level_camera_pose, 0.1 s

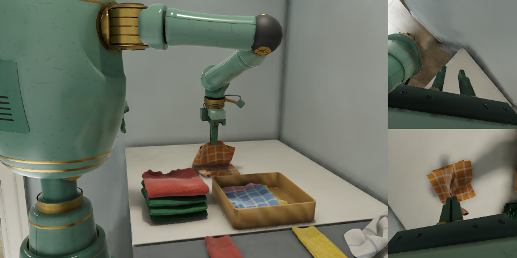R 68 316 1131, 0 99 12, 19 11 -98, 3. L -288 335 1318, 14 95 27, 69 -29 66, 30. Base. Camera 1222, 0 24 97, 100 -1 0
R517579533500599512519511402003 L428584580514595527569471566030 B500500500

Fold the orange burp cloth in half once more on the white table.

R516576537500599510519510402004
